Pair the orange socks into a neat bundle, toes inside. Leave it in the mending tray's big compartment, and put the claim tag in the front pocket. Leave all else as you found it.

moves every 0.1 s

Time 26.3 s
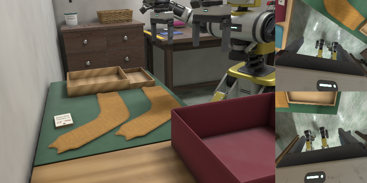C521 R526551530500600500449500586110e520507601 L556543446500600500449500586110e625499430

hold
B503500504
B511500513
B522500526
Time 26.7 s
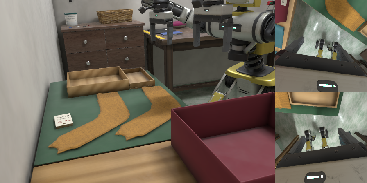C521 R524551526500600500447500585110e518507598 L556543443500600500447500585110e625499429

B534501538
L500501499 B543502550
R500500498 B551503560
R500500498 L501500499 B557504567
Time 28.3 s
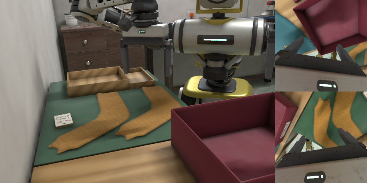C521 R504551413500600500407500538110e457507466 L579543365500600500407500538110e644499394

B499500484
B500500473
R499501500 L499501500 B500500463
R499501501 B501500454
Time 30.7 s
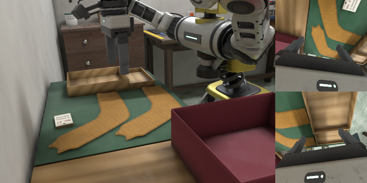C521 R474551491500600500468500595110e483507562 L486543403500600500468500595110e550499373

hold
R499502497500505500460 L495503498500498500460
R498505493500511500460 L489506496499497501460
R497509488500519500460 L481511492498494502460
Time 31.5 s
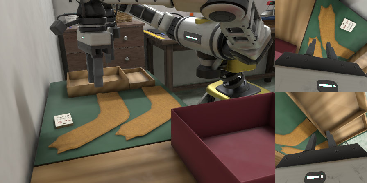C521 R471559481500600501524499597034e481506553 L470552397495600496451501587034e542503376

R495515480499533500500e496496481 L468519487498489504500e481506512
R495516481499533500500 L469520488498489504500
R495516482500533500500 L473521489497490504500
R496516484500533500500 L478523491497490504500
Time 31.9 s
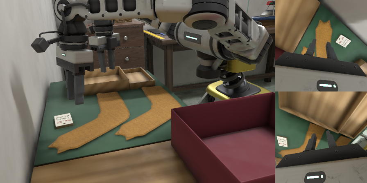C521 R469565473501600500567499574034e479505545 L457561391491599491438502578034e534506381

R497517487500533501500 L482525493498489504500
R497517489500532501500 L485526495498490504500
R497516491500529500500e499498488 L487524495498491504500
R498512493499522500500 L490518496498493503500
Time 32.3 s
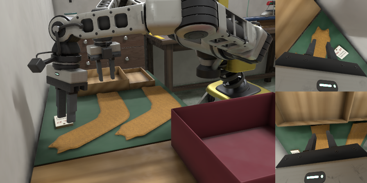C521 R468573468500600500593500537034e478505539 L451572389488598486427500568034e529511382

R499507495499515500500 L493512498499496502500
R500503498500507500500 L497505499500498501500
hold
hold
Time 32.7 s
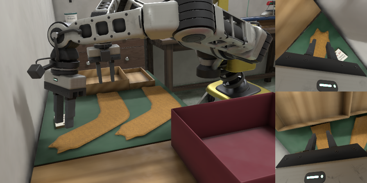C521 R468574467500600500596500528034e478505537 L450574388487598485425500566034e528513383

L500500500
R500501500 L500501500
R500505500 L500505500
R501511500 L500511500
R501519500500501500500 L500518500
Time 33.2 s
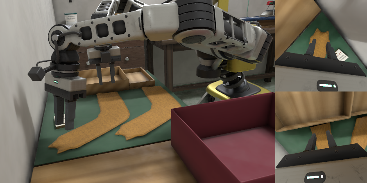C521 R468576468500600500596500529034e478505537 L450576388487598485425500566034e528514382

R501525500 L500523500e497507500
R501525500 L500523500e497506501
R500520500 L500519501
R500513500 L500513500
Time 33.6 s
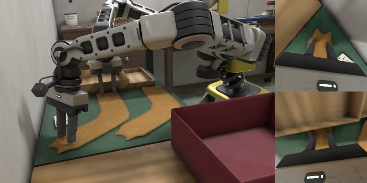C521 R469586468500600500596500528034e476510536 L450585388487598485425500566034e527517382

R500507500 L500508500
hold
L500503500
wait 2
R500503500500500500490 L500503500500501499490
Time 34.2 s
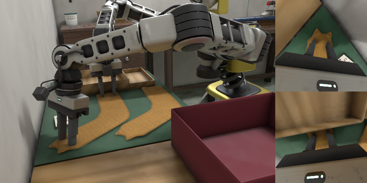C521 R469587468500600500596500528034e476510536 L450587388487598485425500566034e526518382

R500502500500501500490 L500503500500501499490
R500502500500500500490 L500502500500500500490
R500502500500499499490 L500502500500500500490
R500502500500499499490 L500502499500500500493
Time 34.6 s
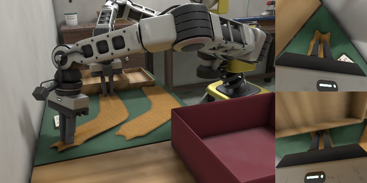C521 R469587467500600500596500528013e476510536 L450587388487598485426500567010e526518382

R500502500500500500493 L500502500500500500493
R500501500500500500493 L500501500500500500495
R500499500 L500499500
R501492500 L501493500
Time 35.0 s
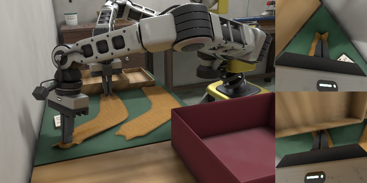C521 R469587467500600500596500528004e476510536 L450586388486598485426500567002e526518382

R501483500 L502485500
R503474500e506486502 L503475501
R503470499 L504471503
R504475499 L504475503
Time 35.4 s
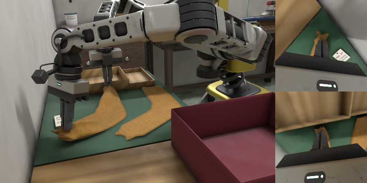C521 R470576467500600500596500528004e478506537 L451576389486598485426499567002e529513382

R503484500 L504483502
R501492500 L502492501
hold
hold
hold
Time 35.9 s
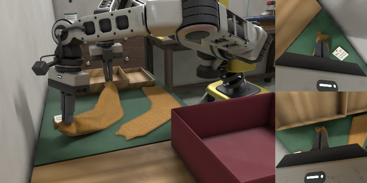C521 R470573467500600500596500528004e479504538 L452573390487598486426500567002e530512382

hold
R505493501 L505493500
R511484501500501500500 L513484501
R520472502 L524472501500501500500e521481490
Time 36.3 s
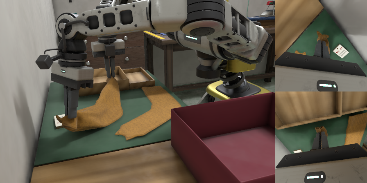C521 R474568468500600500596500527004e480502538 L456568390486598485426500567002e532510380

R528465503500501500500 L534464502e529477487
R537463504 L544463503e537478483
R543468505 L551468503e542483481
R547477505 L557477503e545489480
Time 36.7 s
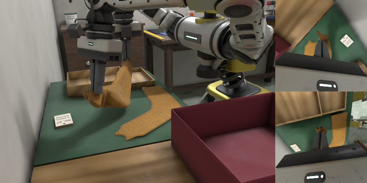C521 R488555470500600499596500527004e486493542 L472555391486598485426499568002e548501374

R550485506 L561485504e547496479
R552494506 L563494504e547504479
R551502506 L562502504e545511480
R545514505 L554514503e538516482
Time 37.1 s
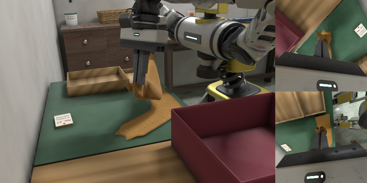C521 R512552473500600500596500527004e492487542 L501552394485598485426499568002e568502365

R536524504 L543525503e529519485
R521535503 L523535504e512517490
R508541504 L504540504500501499500e496512495
R497541505 L487540505
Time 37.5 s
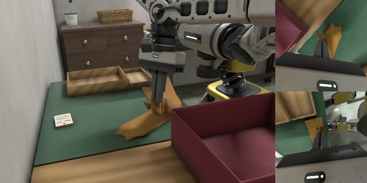C521 R519567475500600500596500527004e491486537 L509567396487598485427500568002e575508361

R491537505e491509493 L477537506500500500500e471508501
R488532505 L473533506e468509503
R488528505 L474529506
R490524505 L477523505
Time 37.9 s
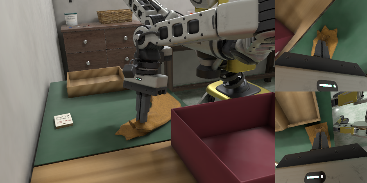C521 R515581477501600500596500527004e487491534 L498581398487598485427501568002e562511362

R491519504 L480519504
R494513502 L486513503
R496507501 L491507502
R498503501 L496503501
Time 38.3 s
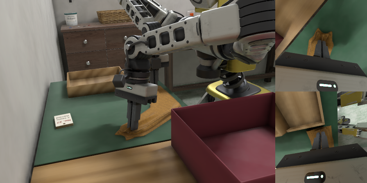C521 R512586478500600500596500527004e485493534 L492586399487598485427500568002e554513364

hold
hold
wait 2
R500500500500500500526 L500500500500500500528
L500500500500501500500
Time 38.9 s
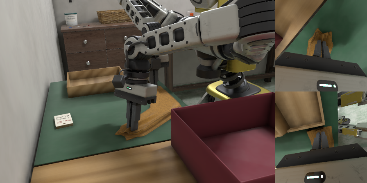C521 R512586478500600500596500527013e485494534 L492586399486598485427500568020e554513364

L500499500
L500498500500500500500
R500496500 L500493500
R500490500 L500487500500501500500
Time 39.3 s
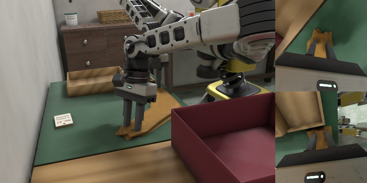C521 R512585478500600500596500527030e485493534 L492584399486598485427500568030e555512364

R500482501 L500485500500507499500
R498476501 L500487500500514498500
R494473506 L500491501500522497500e504498499
R489472513 L500495501500527496500e503499499
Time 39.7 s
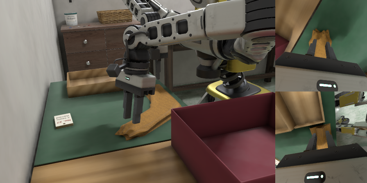C521 R511576479500600500596500527030e487491541 L492579399486598488442502581030e557511364

R483472521 L500497501500530495500
R478475526 L500498501500531495500
R474481530e511509544 L501498502500531495500
R472486533 L501498501500530496500
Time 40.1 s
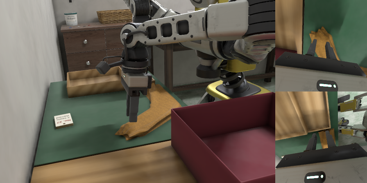C521 R503566488500600499596500527030e491494559 L492578400489599494478504598030e557513363

R470492536 L501498501500530496500
R468496537 L500498501500531496500e497501501
R468498538 L500498501500531496500
R468498537501501501500 L501497500500531496500
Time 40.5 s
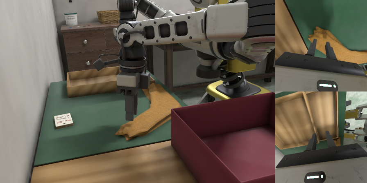C521 R488562505501600499596500527030e495503577 L492577400494600499529503596030e557514363

R469498536 L501498500500529495500
R471498533e512516520 L501498500500527496500
R478499525 L501499501500521497500
R486499516 L500499500500514498500e497497502
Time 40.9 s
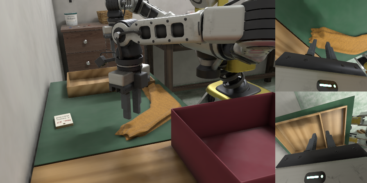C521 R477562517500600499597500526030e499511587 L493576401499600500561501579030e555515363

R493500508
R497500503
hold
hold
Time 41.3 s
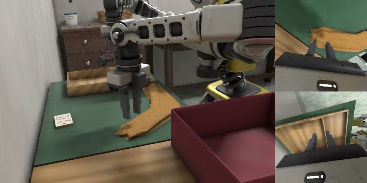C521 R474561520500600500597500526030e500512588 L493576401500600500568500574030e554514364

L501504499500500500516
L501510499
L501517498
L501521498
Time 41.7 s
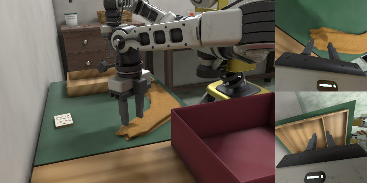C521 R474561520500600500597500526030e500512588 L493581400500600500568500574046e554516363

L501520498
L500517499
L500511500
L500507500
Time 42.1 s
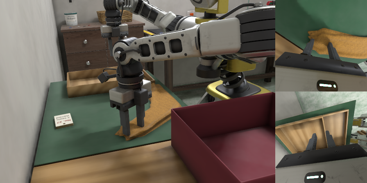C521 R474561520500600500597500526030e500512588 L493587400500600500568500574046e554519362

hold
hold
L500504500500501500490
L500503500500501500490
L500503499500500500490
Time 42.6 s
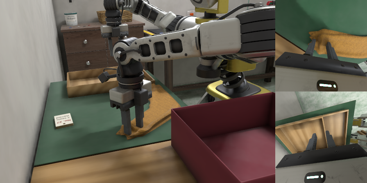C521 R474561520500600500597500526030e500512588 L493587400500600500568500573037e554519362

L500503499500499500490
L500503500499499500490
L500503500499500500490
L500502500500500500490
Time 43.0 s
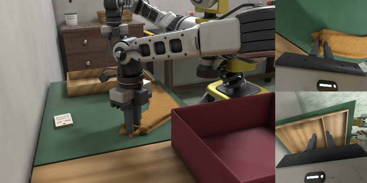C521 R474561520500600500597500526030e500512588 L493587400500600500568500574017e554519362

L501500500500499500491
L502493503499498501492
L504485507498496502500
R500500500 L506476512497493503495e503484504
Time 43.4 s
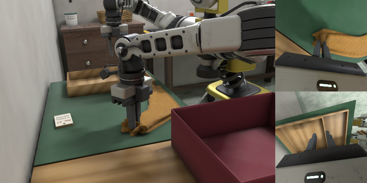C521 R474561520500600500597500526030e500512588 L494584401498600499565502576007e554518362

L509472517495490503500
L513470523492485505500
L516472529491482506500
L518477533490480506500
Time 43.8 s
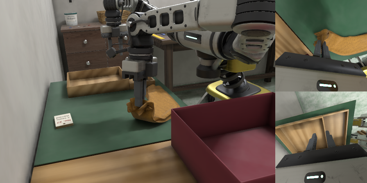C521 R474561520500600500597500526030e500512588 L498573409494599489551513585004e553508367

L520483534489478505500e481466532
L520492535488477504500
L520501536487477503500
L519511535488478502500
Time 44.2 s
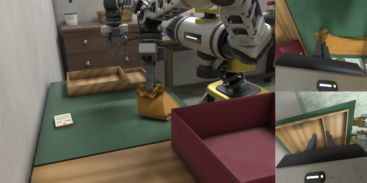C521 R474561520500600500597500526030e500512588 L507567426495594467517534593004e542494383

L519518534488478502500
L518523531489480501500
L516524528490482500500e472502554
L513523524492484500500e477506547
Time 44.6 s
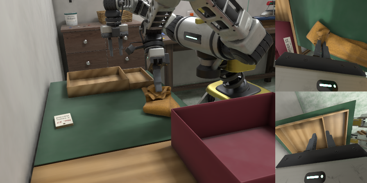C521 R474561520500600500597500526030e500512588 L515576440506587451490549586004e527492407

L511521520493487500500e481510538
L508517514495491499500e487510526
L505511509497495499500
L503505504499497500500
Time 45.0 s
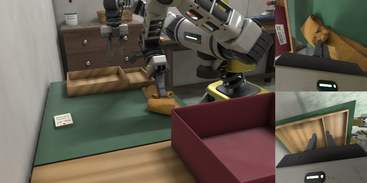C521 R474561520500600500597500526030e500512588 L518583447514582445479557580004e520495420

L501501501
hold
hold
hold
L500500500500500500528
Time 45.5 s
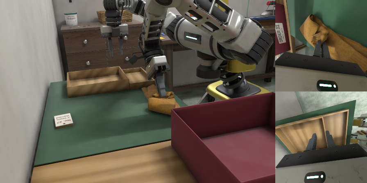C521 R474561520500600500597500526030e500512588 L518584447515582445478557579004e520496420

hold
hold
L499501502
L499496505
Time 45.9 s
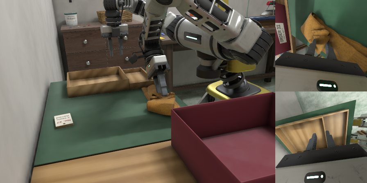C521 R474561520500600500597500526030e500512588 L518583447515582445478557579032e520495420

L498490509501500500500
L497484514503500501500
L497482518506500501500
L496485524512500503500
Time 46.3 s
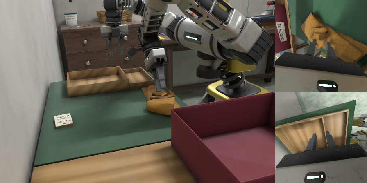C521 R474561520500600500597500526030e500512588 L517577453514585449478553582032e522493420

L495490528519500504500
L495494531524500506500
L496497532525500506500
L496499532521500505500e501502487
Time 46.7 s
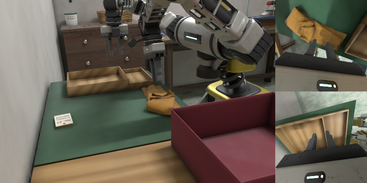C521 R474561520500600500597500526030e500512588 L515574466506597478474522594032e524493412

L495502529515500503500
L496504522508500502500
L497504514504500501500
hold
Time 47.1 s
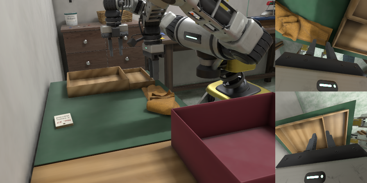C521 R474561520500600500597500526030e500512588 L513575475502600493474508596032e522495413

L500500501500500500500
L500500500
hold
L500501500500500500522
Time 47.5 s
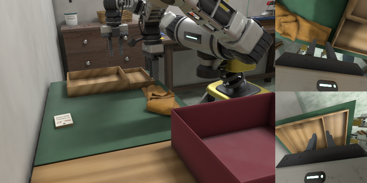C521 R474561520500600500597500526030e500512588 L513575476502600493474507596032e522495413

L500505500500501500500
L499511500500502500500
L498518501500503500500
L499522501500503500500
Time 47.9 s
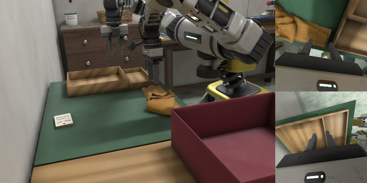C521 R474561520500600500597500526030e500512588 L512580476502600493476507597054e520497414

L499521501
L499517500
L500511500
L501507500
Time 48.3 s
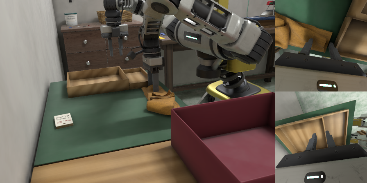C521 R474561520500600500597500526030e500512588 L512587476502600493478508597054e518500416

hold
hold
L500503500500501500460
L500503500500501500460
